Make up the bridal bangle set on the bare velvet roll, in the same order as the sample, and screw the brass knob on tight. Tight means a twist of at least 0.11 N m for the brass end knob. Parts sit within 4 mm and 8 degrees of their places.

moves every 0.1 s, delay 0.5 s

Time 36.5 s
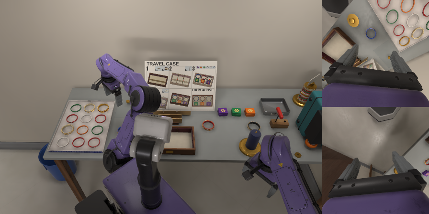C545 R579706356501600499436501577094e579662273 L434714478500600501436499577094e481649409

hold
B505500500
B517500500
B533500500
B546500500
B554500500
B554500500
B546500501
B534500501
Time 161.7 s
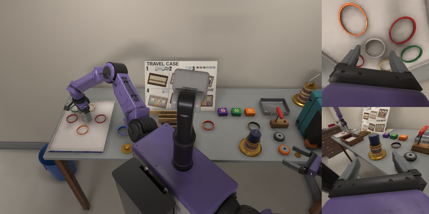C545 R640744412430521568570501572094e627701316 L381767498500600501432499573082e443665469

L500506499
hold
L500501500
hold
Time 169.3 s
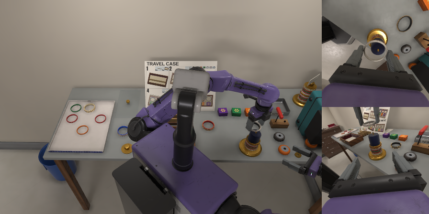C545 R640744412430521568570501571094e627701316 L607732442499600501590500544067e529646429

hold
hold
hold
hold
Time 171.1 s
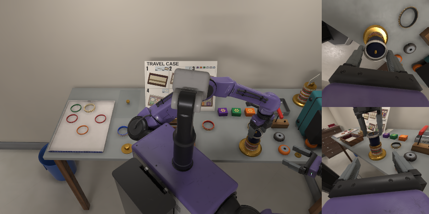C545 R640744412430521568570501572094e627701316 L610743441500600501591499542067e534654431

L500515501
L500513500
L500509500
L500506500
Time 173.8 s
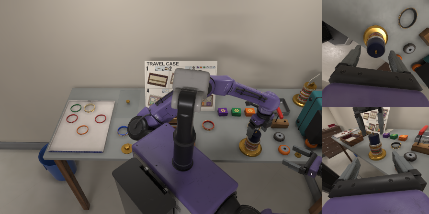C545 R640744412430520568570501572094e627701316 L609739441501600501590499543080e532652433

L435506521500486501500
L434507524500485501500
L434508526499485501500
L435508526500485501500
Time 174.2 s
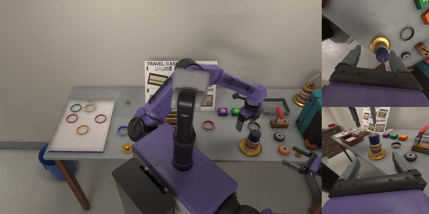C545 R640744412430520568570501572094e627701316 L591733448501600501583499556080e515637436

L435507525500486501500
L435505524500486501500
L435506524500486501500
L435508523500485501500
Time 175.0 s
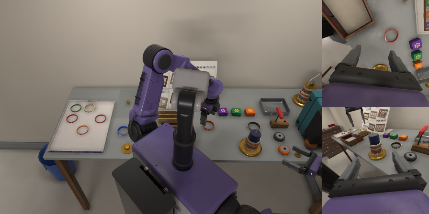C545 R640744412430520568570501572094e627701316 L547737463501600501560499580080e487626439

L435503525502486500500e513495479
L433505525501486500500e501499496
L433507525500485501500e499502505
L435507524500485501500e504504510
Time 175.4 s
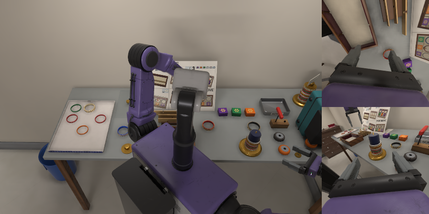C545 R640744413430521568570501572094e627701316 L526740470501600499546500589080e482623433

L437508523500485501500e510506514
L437509521501485501500e512508519
L434509518501483501500e512510522
L430508515500481501500e506510523
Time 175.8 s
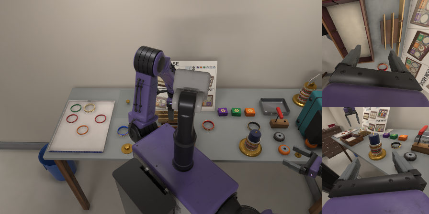C545 R640744412430520568570501571094e627701316 L504741478501600501531499595080e484621428

L429507513500479501500e495510525
L430506511500479502500e488511527
L431507510500479502500e486512528
L432507508500479502500e482513528
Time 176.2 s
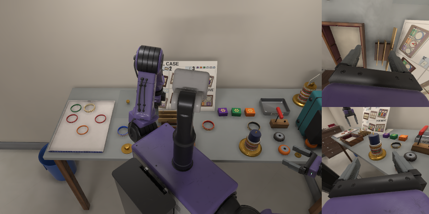C545 R640744412430520568570501571094e627701316 L483743486501600500513499599080e486624434

L432508508500478501500e477515527
L432508509500478501500e471516526
L431508509500478501500e472519528
L432508509500478501500e476523529
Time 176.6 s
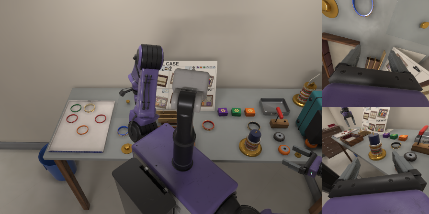C545 R640744412430521568570501572094e627701316 L460746490501600500489500599080e483627443

L433508509500479501500e475525528
L434509510500479501500
L438516509500480501500
L444526508500483501500
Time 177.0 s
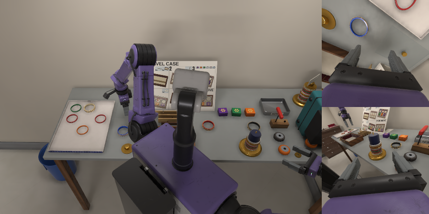C545 R640744412430521568570501572094e627701316 L438748493501600500465500594080e474632452

L459535504500488501500
L476540501
L490534499
L497525499
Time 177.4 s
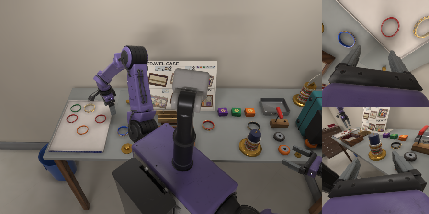C545 R640744413430521568570501572094e627701316 L418751496501600500445500584080e467639459

L499514500
hold
hold
hold
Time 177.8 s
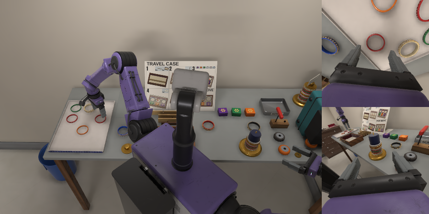C545 R640744413430521568570501572094e627701316 L403761498501600500433500574080e455649465

L500500499
hold
hold
L500501500
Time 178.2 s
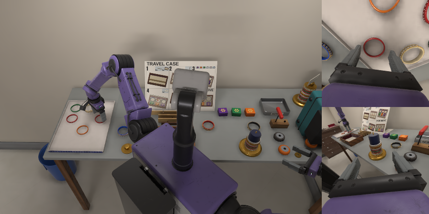C545 R640744412430521568570501572094e627701316 L402767498500600500432500573080e452653467

L501502500
L501505499
L501507498
L501508498
L500508498
L500507498
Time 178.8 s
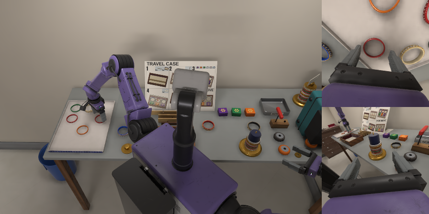C545 R640744412430521568570501572094e627701316 L402768498500600500432500573080e452653467

L500505498
hold
hold
hold
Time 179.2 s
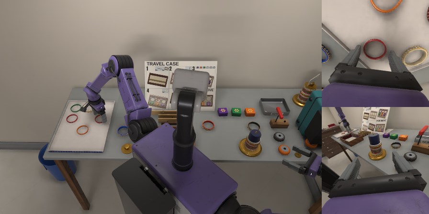C545 R640744412430521568570501572094e627701316 L402770497500600500432500573080e451654467

L500500500500500500497
L500500500500500500496
hold
L500500500500500500497
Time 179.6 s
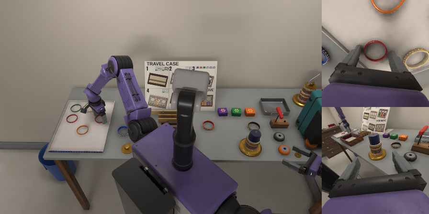C545 R640744412430521568570501572094e627701316 L402772497500600500432500573080e451655467

hold
L500500500500500500497
hold
L500500500500500500497
hold
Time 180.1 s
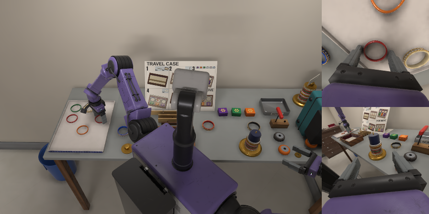C545 R640744412430521568570501572094e627701316 L402772497500600500432500573076e451655467

L500500500500500500497
hold
hold
L500500499500500500496
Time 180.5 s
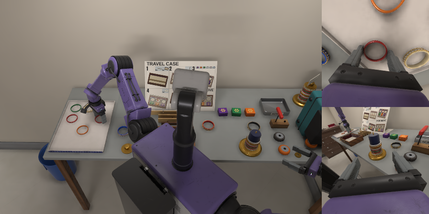C545 R640744412430521568570501572094e627701316 L402772497500600500432500573067e451655467

L500500499500500500509
hold
L500500500
hold
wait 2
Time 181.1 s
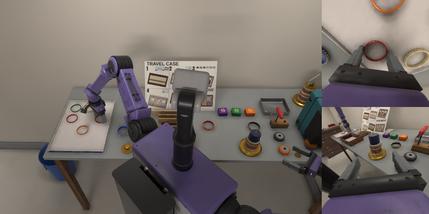C545 R640744412430521568570501572094e627701316 L403772497500600500432500573067e451655467

hold
L500496500
L500491500
L500482500
L500474499e512486495
L502462499e517479492
L507455497500502500500e522474488
L521457496500507500500e528470484
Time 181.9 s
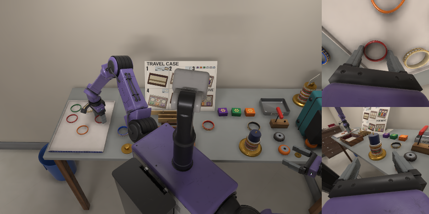C545 R640744413430521568570501572094e627701316 L402771497500600500432500573067e451654467

L537464495500512500500
L551475494500517500500
L560483495499520500500
L563489494499521499500
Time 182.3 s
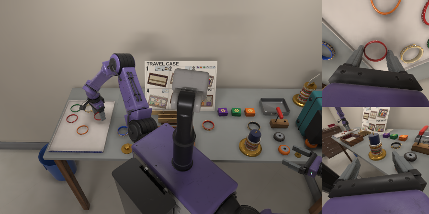C545 R640744413430521568570501572094e627701316 L403762497499600501432499574067e456648464

L564492494499521499500
L564493493500522499500e535483478
L564493494500522500500e535485477
L565493493500522500500e534487476
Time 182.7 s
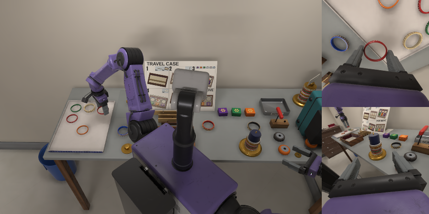C545 R640744412430521568570501572094e627701316 L415750495499600501443498582067e468638458

L565493493499521500500
L565492492499522499500
L565491492499522499500
L565491492500521499500
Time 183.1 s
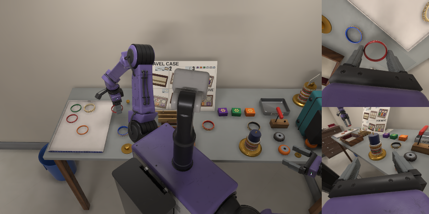C545 R640744413430521568570501572094e627701316 L437747493499600501466499594067e480631450

L564492491500520499500e524495471
L562494488500519499500e523496470
L561494484500518499500
L561494480499516499500
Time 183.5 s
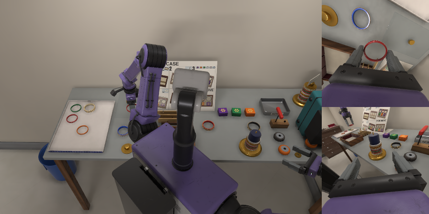C545 R640744413430521568570501572094e627701316 L459744491499600501490499600067e491627441

L561493478499515499500
L561493477499514499500e517500466
L562492477500513499500e516501467
L562492477500513499500e513502469
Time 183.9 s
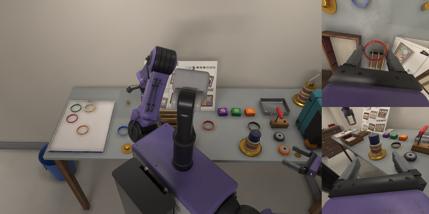C545 R640744412430521568570501572094e627701316 L480741488499600501513499599067e499626430

L561493477499513499500e501498478
L561494478499514499500e492496490
L563494479499514499500e488494499
L564494479500514499500e490496503
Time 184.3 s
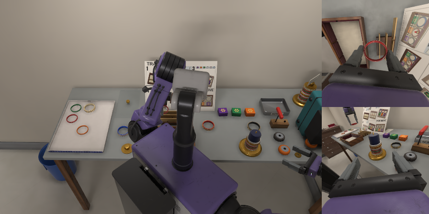C545 R640744412430521568570501572094e627701316 L498739482499600501529499596067e504626422

L564494478500514499500e492497508
L563494476500513499500e497499510
L563494476499513499500e501501513
L562494474499513499500e505504514
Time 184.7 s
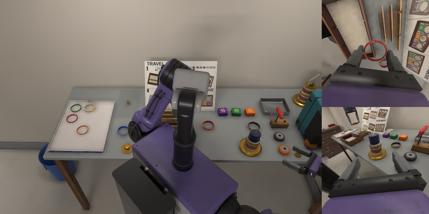C545 R640744412430520568570501572094e627701316 L521737473499600501545500589067e506625413

L562494474499514499500e509506513
L562493475500514499500e512508514
L562494477500513499500e517511515
L562494477500513499500e520514516
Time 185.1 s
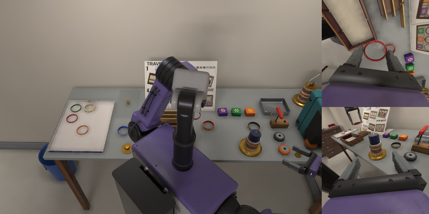C545 R640744412430521568570501572094e627701316 L542735466499600501558500581067e505625415

L563494477499513499500e523517515
L562495478499513499500e527520512
L561496479500513499500e528524514
L560496478500513499500e529527512
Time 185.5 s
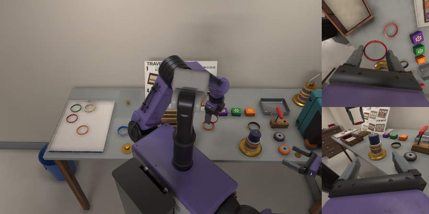C545 R640744412430521568570501571094e627701316 L562733458499600501571500571067e509628420

L559497477500513499500e529530514
L555502478500512499500e530533512
L548510482500511499500e529536512
L534519488e523532510
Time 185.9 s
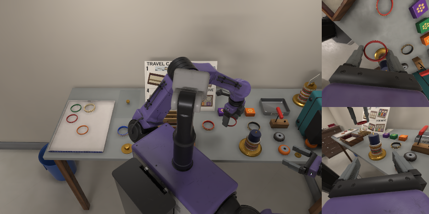C545 R640744412430521568570501571094e627701316 L583731450499600500581500559067e518634424

L520524494500504499500e515525510
L508522498e507516509
L502517500e503509508
L500509500500500499500
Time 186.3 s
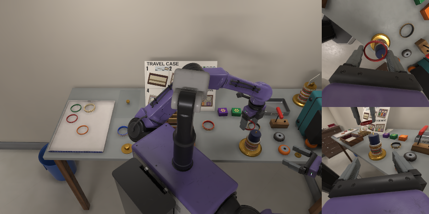C545 R640744412430521568570501571094e627701316 L603731443499600501589500546067e528645429

hold
L500501500
hold
hold
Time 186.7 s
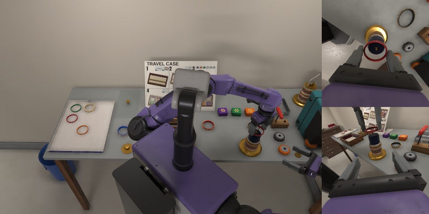C545 R640744412430521568570501571094e627701316 L610738441500600501591500542067e533653432

hold
hold
hold
hold
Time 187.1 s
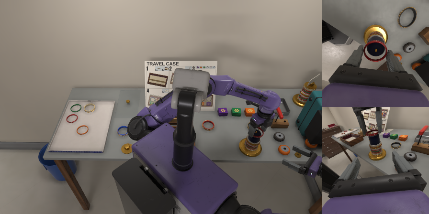C545 R640744412430521568570501572094e627701316 L610740441501600500591499542067e533653432

hold
L500501501
L500502502
L500504502
L500506501
L500508500
L500511500
L501514500
L501516501
L501517501
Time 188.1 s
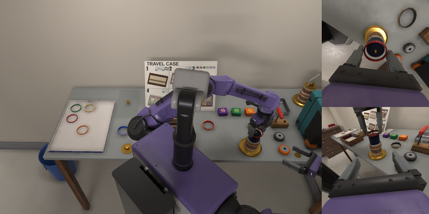C545 R640744412430521568570501572094e627701316 L610741441500600500591499542067e533653433

L500515501
L499513501
L499511501
L500508501
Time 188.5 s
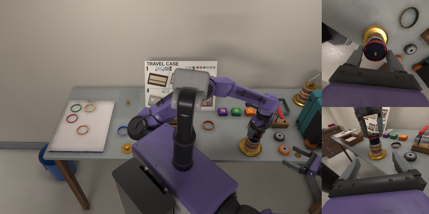C545 R640744412430521568570501572094e627701316 L610744441500600500591499542067e534655433

L500505501
hold
hold
hold
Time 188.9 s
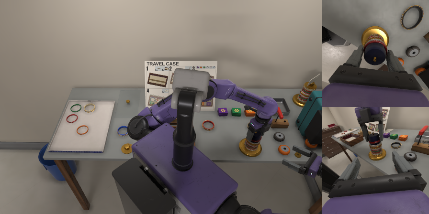C545 R640744412430521568570501572094e627701316 L610750441500600500591499542067e535657433

hold
L501500500500500500514
L501500500500500500513
hold
hold
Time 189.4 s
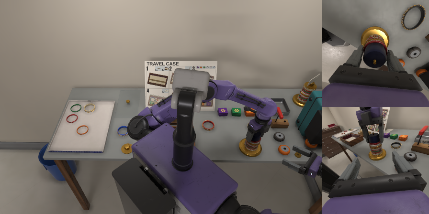C545 R640744412430521568570501572094e627701316 L610751442501600500591499542067e536658434

L499500500
hold
hold
hold
L500495500
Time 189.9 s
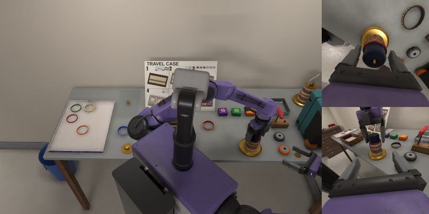C545 R640744412430521568570501572094e627701316 L610751442500600500591499542080e536659433

L500489500
L500479500
L499469500
L493457503500499500500
L484451506501498501500
L467462513502496502500
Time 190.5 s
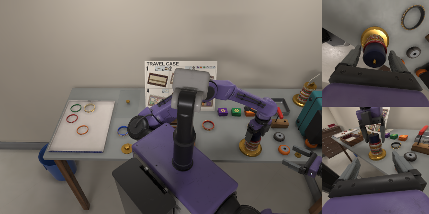C545 R640744412430521568570501572094e627701316 L610750442500600500591499542080e535658433

L451480518502494502500
L440497522502493503500
L437505524503493503500
L435508524503493504500
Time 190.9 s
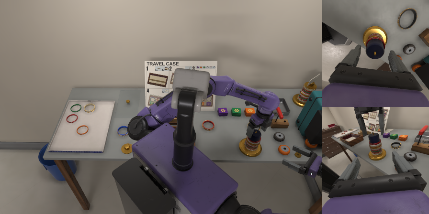C545 R640744412430520568570501572094e627701316 L608737443501600501590499543080e531651433

L434507523503492504500
L434506522503492504500
L435504521503492504500
L434505522503492504500
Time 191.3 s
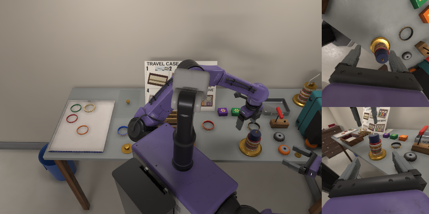C545 R640744412430520568570501572094e627701316 L591733449498600504587500549080e519639435

L434505523503492503500
L434506523503492503500
L434505523504492504500
L434506523504492504500
